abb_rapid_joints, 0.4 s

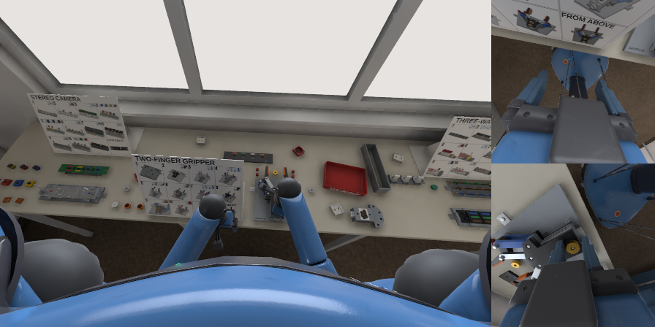R joints -18 -10 111 0 -100 130, 359 -127 75, 0 0 -100, -93 38 0, 34. L joints -30 -19 124 0 -106 28, 282 98 112, 0 0 -100, -4 -100 0, 94. Torso joints 776. Base. Camera 97 2 886, 51 1 -86, 2 -100 0
T_ROB_R: MoveAbsJ [-17.6,-10.0,110.5,0.1,-100.2,129.8], vmax, fine, tool0;
T_ROB_R: g_MoveTo 34.5;
T_ROB_L: MoveAbsJ [-30.1,-18.8,124.5,0.2,-105.6,27.6], vmax, fine, tool0;
T_ROB_L: g_MoveTo 93.8;
Set_torso [776.0];
Set_base [0.0,0.0,0.0];

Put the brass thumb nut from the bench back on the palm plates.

T_ROB_R: MoveAbsJ [-17.3,-9.0,112.1,0.1,-102.8,124.6], vmax, fine, tool0;
Set_base [0.1,-0.1,0.0];
